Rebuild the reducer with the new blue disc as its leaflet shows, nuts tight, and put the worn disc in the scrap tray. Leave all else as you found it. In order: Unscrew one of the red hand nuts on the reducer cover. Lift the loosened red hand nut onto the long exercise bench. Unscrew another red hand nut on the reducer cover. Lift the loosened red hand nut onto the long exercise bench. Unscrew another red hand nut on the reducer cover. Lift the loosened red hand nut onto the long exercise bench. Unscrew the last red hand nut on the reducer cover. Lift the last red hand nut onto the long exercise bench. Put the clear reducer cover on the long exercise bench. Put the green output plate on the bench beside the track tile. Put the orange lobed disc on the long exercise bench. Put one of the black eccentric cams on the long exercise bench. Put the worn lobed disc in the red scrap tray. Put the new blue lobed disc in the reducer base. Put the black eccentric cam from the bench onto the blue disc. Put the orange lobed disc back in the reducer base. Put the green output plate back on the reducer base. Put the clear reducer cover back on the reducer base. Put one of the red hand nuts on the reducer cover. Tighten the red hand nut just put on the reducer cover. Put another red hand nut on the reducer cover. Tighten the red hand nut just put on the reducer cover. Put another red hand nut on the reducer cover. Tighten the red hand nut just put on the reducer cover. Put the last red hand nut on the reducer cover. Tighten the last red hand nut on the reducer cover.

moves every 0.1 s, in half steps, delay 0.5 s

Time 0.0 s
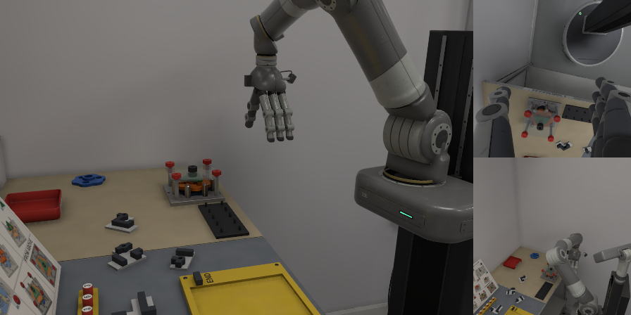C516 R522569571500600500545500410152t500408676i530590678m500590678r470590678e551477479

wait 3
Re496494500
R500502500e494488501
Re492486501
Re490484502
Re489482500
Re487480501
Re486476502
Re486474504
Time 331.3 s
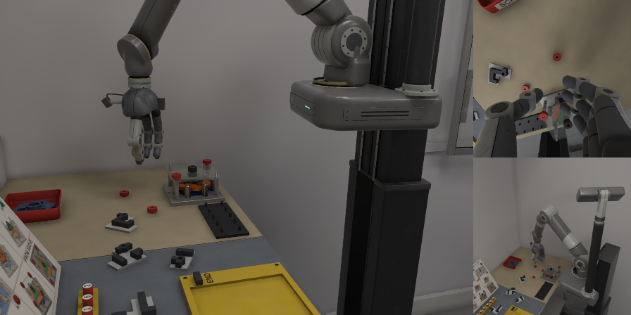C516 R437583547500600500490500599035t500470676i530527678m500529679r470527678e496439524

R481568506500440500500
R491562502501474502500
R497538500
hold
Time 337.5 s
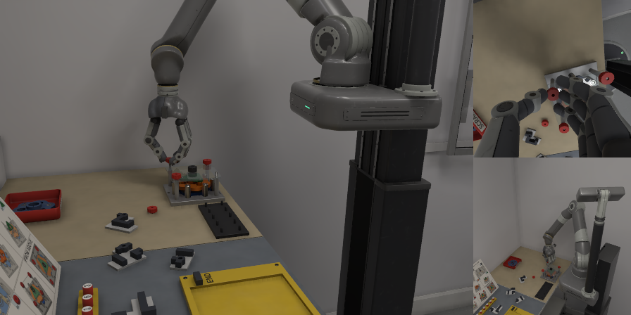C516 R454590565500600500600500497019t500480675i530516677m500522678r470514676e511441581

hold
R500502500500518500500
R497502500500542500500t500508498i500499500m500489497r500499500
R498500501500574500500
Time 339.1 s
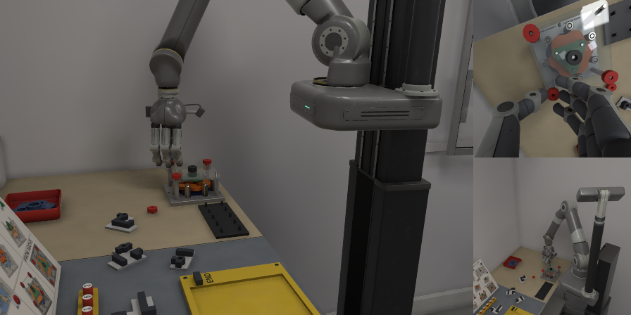C516 R454592566500600500482500402019t500480675i530514676m500522678r470513676e505438566

R499502498500612500500
R499502498500612500500
R500502500500612500500
R499502498500614500500
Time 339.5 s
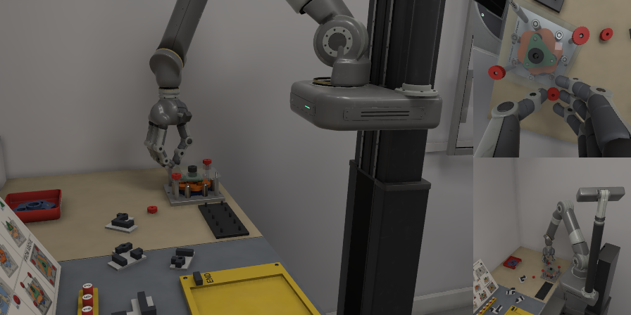C516 R455592565500600500409500459019t500480675i530514676m500522678r470513676e501436555

R499502498500612500500
R500502500502612499500
R500502500502612499500
R497502500500612500500
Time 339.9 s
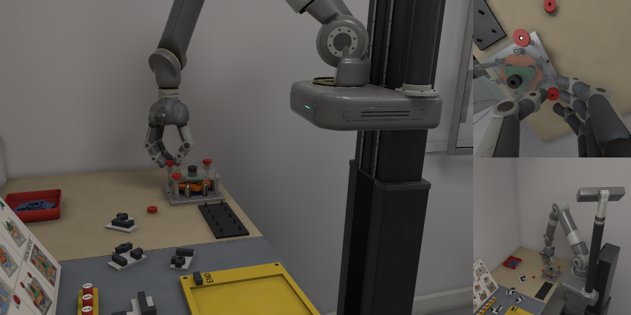C516 R455592565500600500405500533019t500480676i530514676m500522678r470513676e500436548

R498502501500612500500
R498502501500612500500
R498502501500612500500
R498502501500612500500
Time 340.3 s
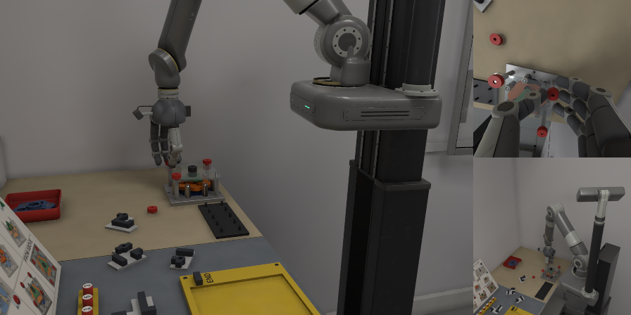C516 R454592565500600500464500593019t500480676i530514676m500522678r470513676e497438537

R498502501500612500500
R500502500500612500500
R500502500500612500500e488530450
R498502501500610500500
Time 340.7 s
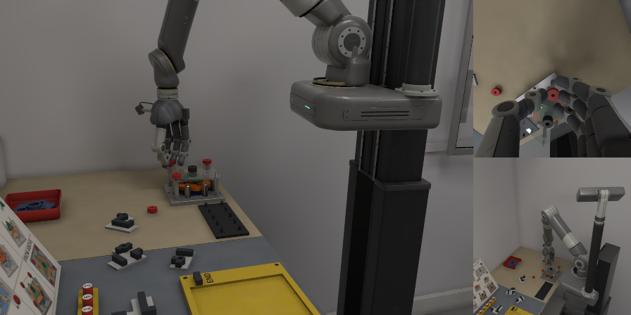C516 R454592565500600500548500588019t500480676i530514676m500522678r470513676e494441526

R500502503500612500500
R501502502500612500500
R500502500499606498500
R500502500499582498500
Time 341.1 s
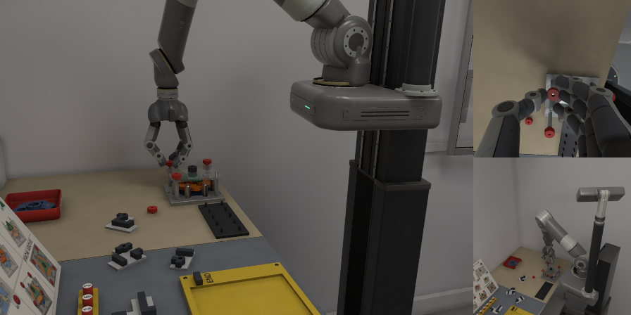C516 R454592565500600500598500521019t500480676i530514676m500522678r470513676e491447514

R500502500500556500500
R500502500500528500500
hold
hold
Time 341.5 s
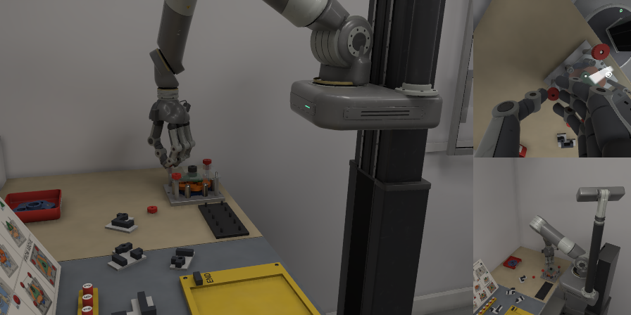C516 R454592565500600500574500432019t500480676i530514676m500522678r470513676e489457501

Rt500506498m500490497r500499500
R499500498500494500500t500502499m500496499r500499500
R499500498500484500500t500499500i500501500m500501500r500501500
R500500500500470500500t500498500i500502500m500502500r500503500
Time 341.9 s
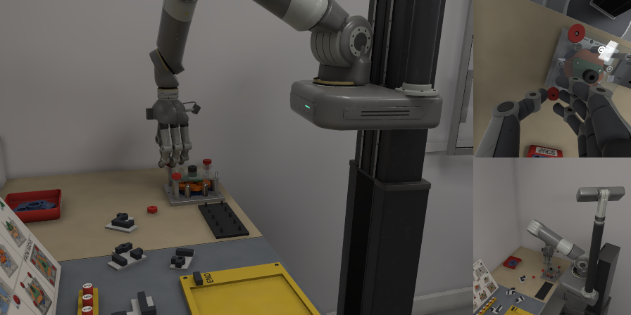C516 R454592566500600499553500415019t500480676i530514676m500522678r470513676e488460498

R499500498500436500500t500497500i500504500m500503500r500505500
R499502498500402500500t500496500i500505500m500504500r500505500
R500500500500388500500t500494500i500507502m500505500r500509501
R500498500501386502500i500507502m500502500r500508501
R500500497501388502500t500497500i500506502m500499500r500507501
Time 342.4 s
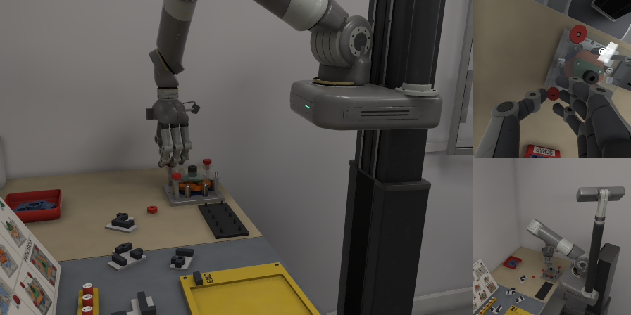C516 R454592565500600499558500418021t500479676i530514676m500523678r470513676e488460498

R502500499500388500500i500504501r500504501e513464558
R502500499500388500500
R500498500500388500500
R502498499500386500500
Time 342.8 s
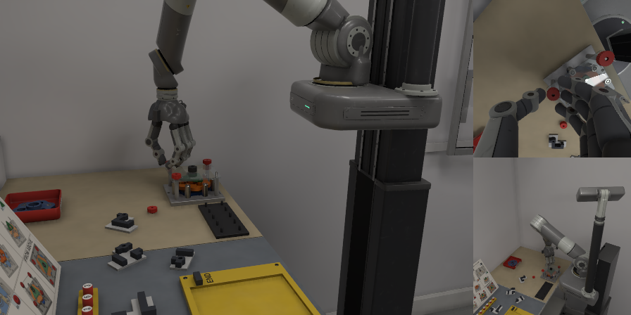C516 R454592565500600499596500470029t500475676i530519676m500527678r470519677e489453506

R502500499500386500500i500501500
R503500500500388500500
R503500500499388498500
R503498500499388498500
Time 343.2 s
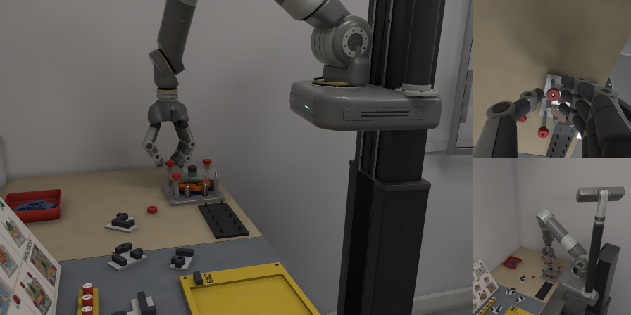C516 R454592565500600500578500563031t500472676i530525678m500527678r470526678e493443521

R503500500500388500500
R503500500500388500500
R501500502500388500500
R501500502499390498500
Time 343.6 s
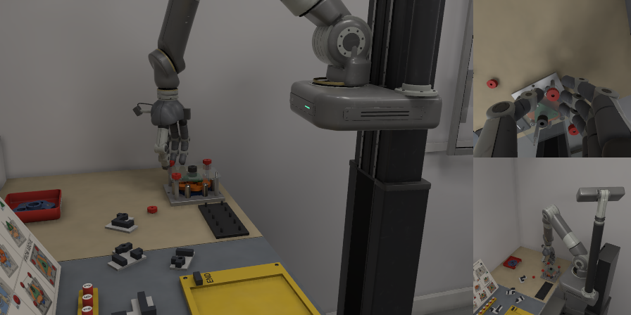C516 R454592565500600500512500599031t500472676i530526678m500526678r470526678e495440529

R501500502499388498500
R500500503498388501500
R500500503498388501500
R500498503500388500500
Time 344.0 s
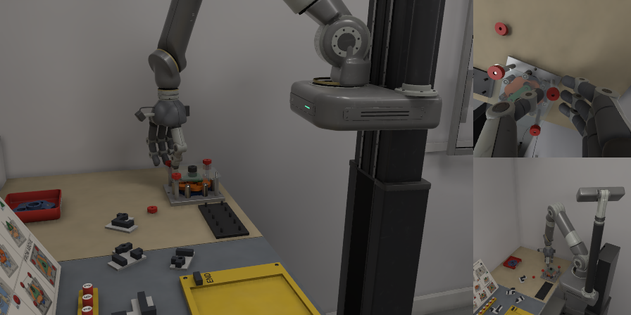C516 R454592565500600500432500573031t500472676i530526678m500526678r470526678e497437540

R498500501500388500500
R500500500500388500500
R500500503500388500500
R498500501500388500500
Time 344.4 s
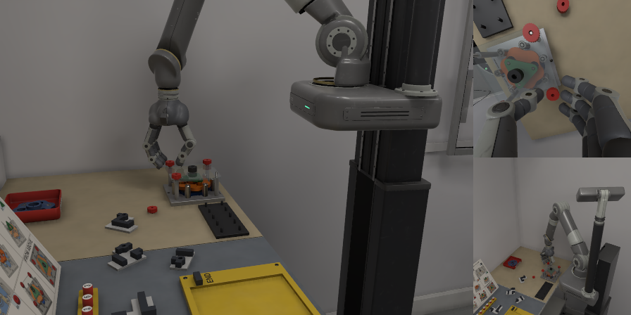C516 R454592565500600500400500496031t500472676i530526678m500526678r470526678e500436550

R497500500500388500500
R497500500500388500500
R497500500500388500500
R499500498500388500500
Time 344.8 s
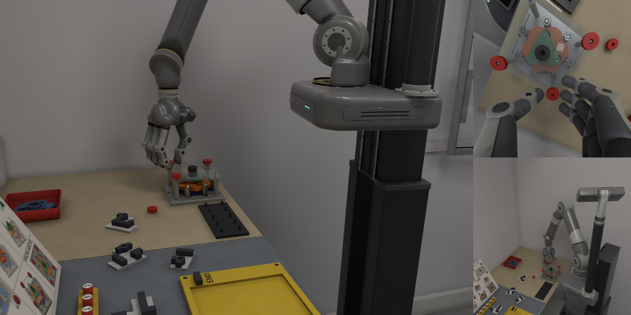C516 R454592565500600500439500421031t500472676i530526678m500526678r470526678e503437560

R499500498500388500500
R499500498500390500500
R499500498500394500500
R500502500500418500500
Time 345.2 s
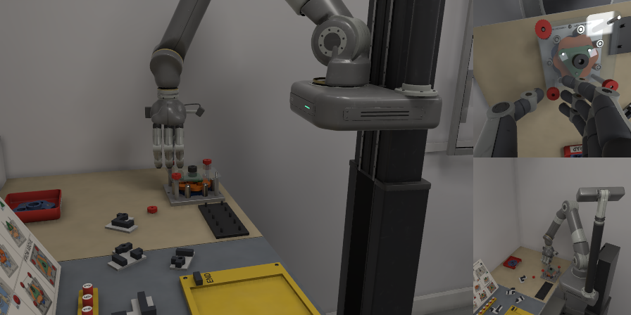C516 R454592566500600500521500402031t500472676i530526678m500526678r470526678e506438569

R500500500500444500500
R500500497500470500500
hold
hold
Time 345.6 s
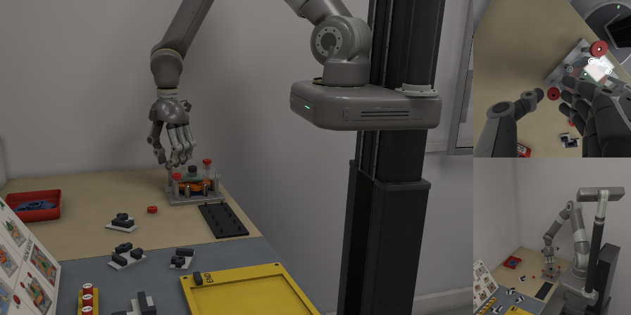C516 R454592565500600500592500462031t500472676i530526678m500526678r470526678e509442579

hold
R500500500500502500500t500508500i500493500m500492500r500493500
R500500500500504500500t500512500i500488500m500487500r500488500
R500500500500508500500i500488500
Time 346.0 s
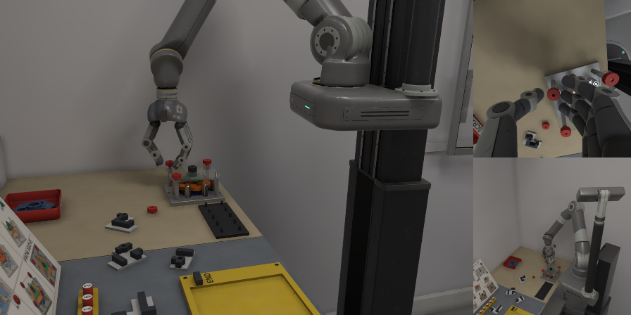C516 R454592565500600500600500498031t500472676i530526678m500526678r470526678e509443582

R498500501498512501500t500500499i500502499m500499498r500502499
R498500501498528501500t500502497i500504499m500497497r500504499
R498500501500550500500t500507496i500503499m500494496r500502499
R500500500500578500500t500507496i500499499r500499499
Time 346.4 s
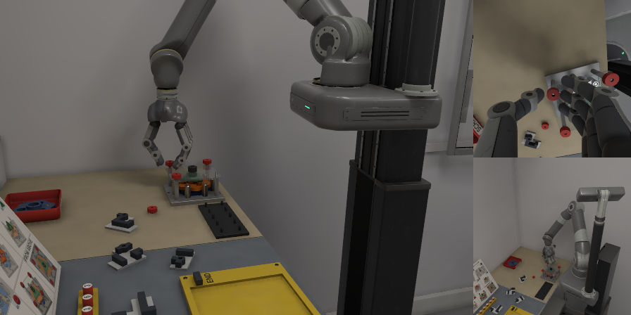C516 R454592565500600500600500497026t500475676i530523678m500524679r470523678e509443582

R500500500500600500500t500509497i500496499m500491498r500495499
R501498502500608500500r500496499
R501498502500610500500t500507498
R502500499500612500500t500507498i500498500m500490497
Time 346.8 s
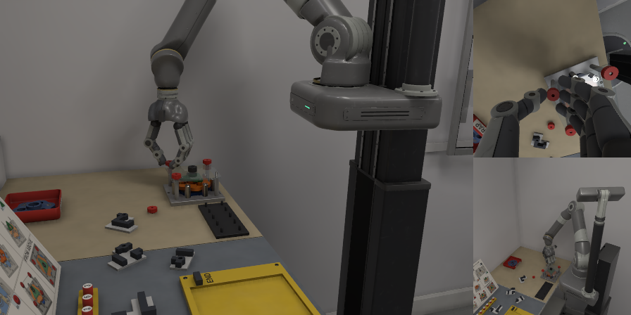C516 R454592565500600500596500474021t500479675i530520677m500523678r470520677e509442580

R502500499500612500500m500489497r500499500
R502500499500610500500t500508498
R502500499500610500500t500508497i500499500r500499500
R502500499502610499500r500499500
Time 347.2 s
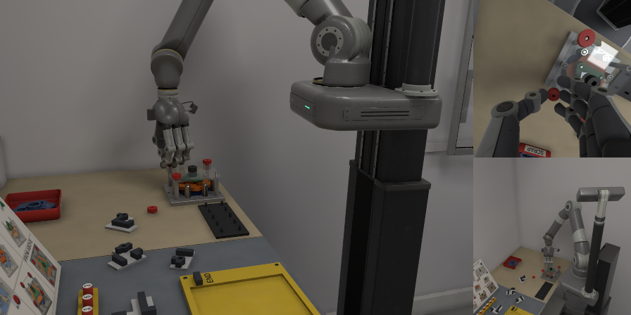C516 R454592566500600500548500412019t500481674i530517676m500523679r470516676e507439573

R499500498500610497500t500509497i500499500m500489497
R499500498500610500500r500499500
R499500498500610500500
R499500498500610500500
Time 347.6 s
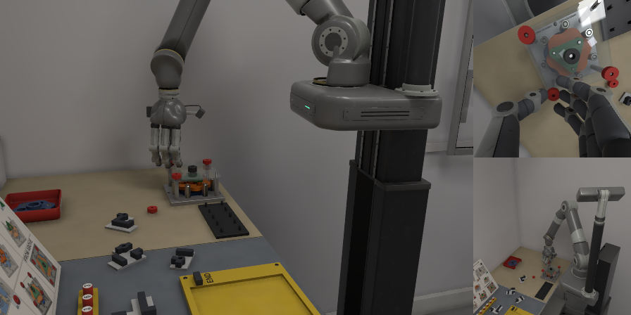C516 R454592566499600500475500403019t500480675i530515676m500523679r470515676e505438566

R499500498500610500500
R499500498500610500500
R499500498500612500500
R497500500502612499500
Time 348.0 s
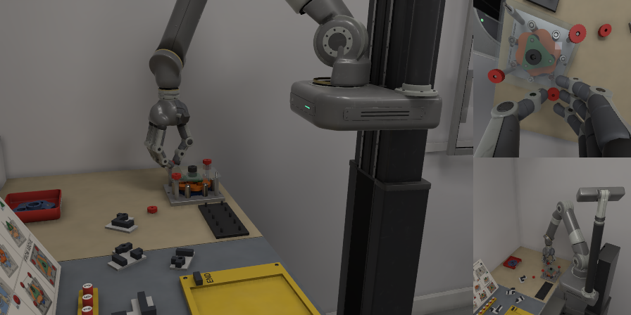C516 R455592565500600500407500464019t500480675i530515676m500523679r470514676e501437555

R498500501502610499500
R498500501500610500500
R498500501500610500500
R498500501500610500500
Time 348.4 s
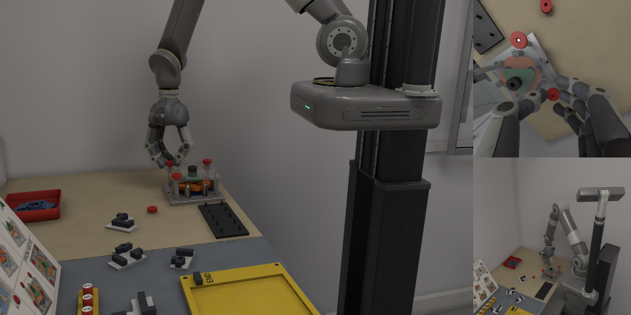C516 R455592565500600499412500547019t500480675i530514676m500522679r470514676e499437546

R498500501502610499500
R498500501502610499500
R498500501500610500500
R501500502500610500500
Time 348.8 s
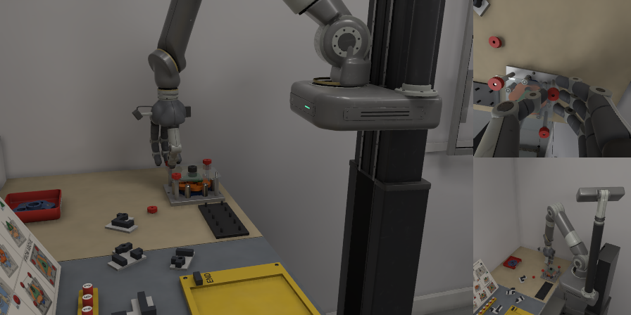C516 R454592565500600499477501597019t500480675i530514676m500522679r470514676e496438536

R501500502502610499500
R501500502502610499500
R501500502500610500500
R501500502500610500500
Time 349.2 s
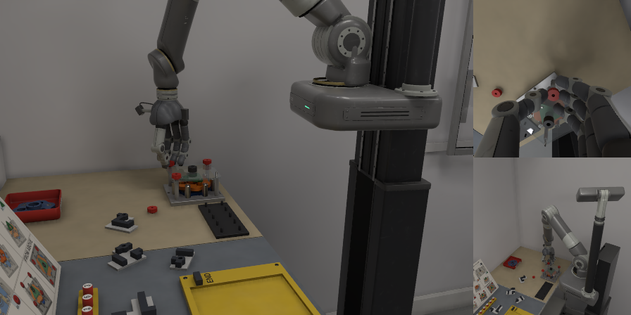C516 R454592565500600500550500587019t500480675i530514676m500523679r470514676e494441527

R501500502500610500500
R500500500502610499500
R500500500502606499500i500499500m500488496r500499500
R500500500500584500500
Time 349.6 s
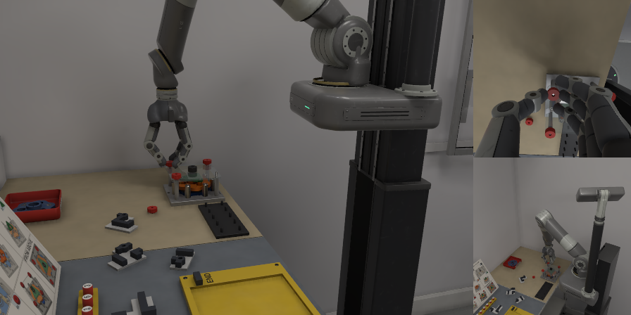C516 R454592565500600499600500509019t500480675i530514676m500523679r470514676e491448512

R502500499500554500500
R500500500500526500500
R500500500500508500500
hold
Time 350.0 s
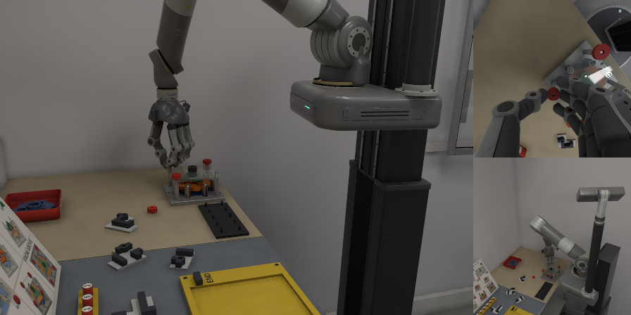C516 R454592566500600500574500432019t500481675i530514676m500523679r470513676e489457501

hold
R499500498500498500500t500505498m500493498
R499500498500494500500t500499500m500499500
R499500498500486500500t500498500i500502500m500502500r500502500
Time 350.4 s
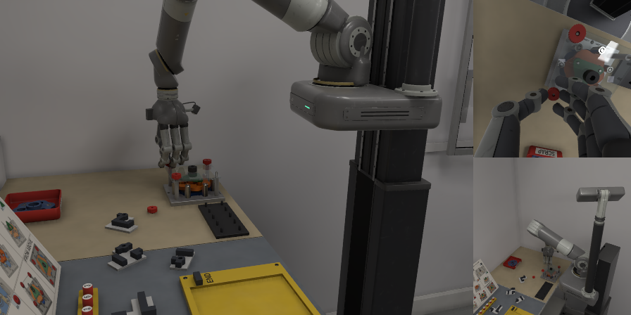C516 R454592566500600500554500416019t500481675i530514676m500523679r470513676e488460498

R499500498500470500500t500497500i500503500m500503500r500503500
R499500498500436500500t500497500i500505500m500504500r500505500
R500500500500404500500t500494500i500508501m500505500r500509501
R500498500500390500500t500493500i500508501m500501499r500509501
R502498499500388500500t500496500i500507501r500508501
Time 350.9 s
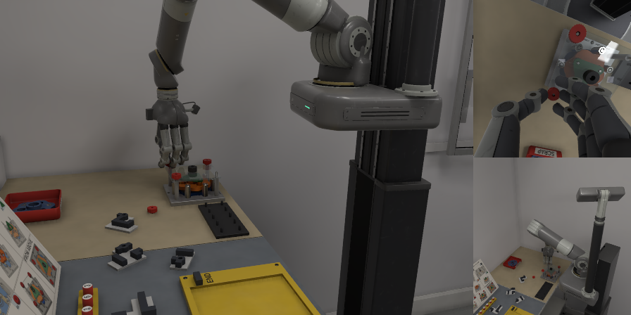C516 R454592566500600500556500417021t500479675i530514676m500523679r470513676e488460498

R500500497498386501500m500498499r500505501
R502500499498386501500i500503501
R500498500500388500500
R502498499500388500500
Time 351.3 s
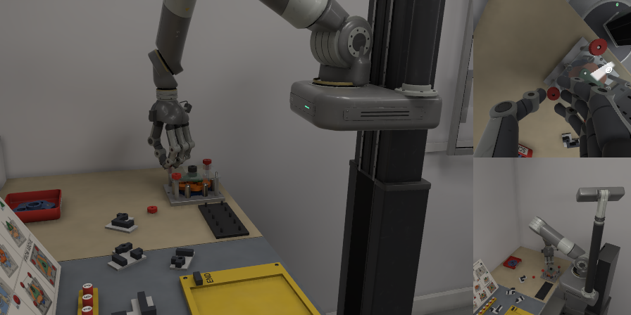C516 R454592565500600500592500460030t500475675i530520677m500528679r470519677e490453506

R502500499500388500500
R503500500500388500500
R503500500500386500500
R502498499498386501500
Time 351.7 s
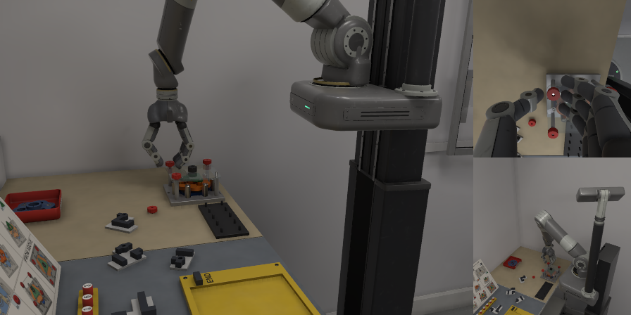C516 R454592565500600500589500545031t500472676i530525678m500527678r470526678e492445518

R503500500500388500500
R501500502500388500500
R503500500499388498500
R501498502499388498500
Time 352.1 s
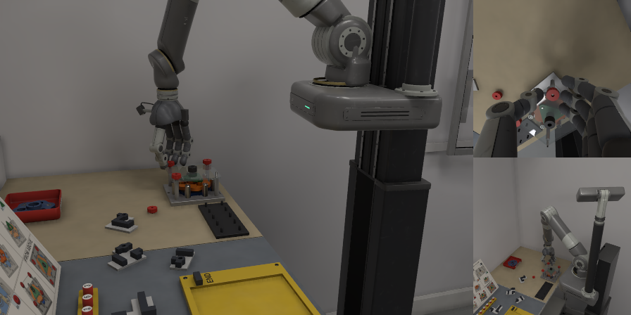C516 R454592565500600500524500597031t500472676i530526678m500527678r470526678e495440529

R501500502500388500500
R501500502500388500500
R501500502500388500500
R500500503499390498500
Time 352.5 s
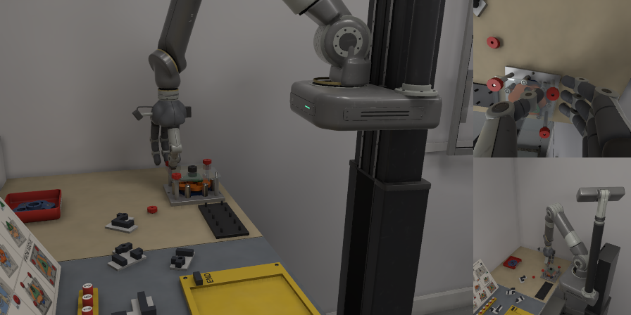C516 R454592565500600500449500586031t500472676i530526678m500527678r470526678e497438537

R500500503499388498500
R498500501500388500500
R498500501498388501500
R498500501500388500500
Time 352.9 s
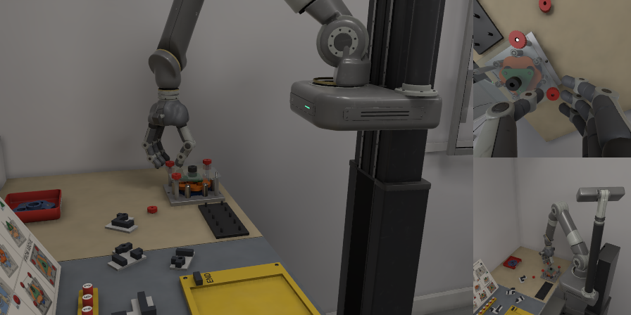C516 R455592565500600500400500506031t500472676i530526678m500527678r470526678e500436550

R498500501500388500500
R497500500500388500500
R498500501500388500500
R498500501500388500500
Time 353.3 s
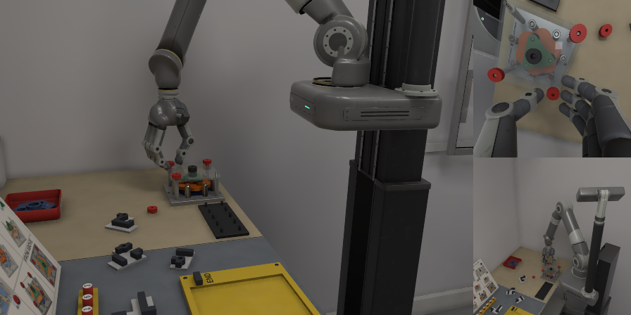C516 R454592565500600500423500436031t500472676i530526678m500527678r470526678e502437557

R499500498500388500500
R499500498500388500500
R499500498500390500500
R499500498500396500500
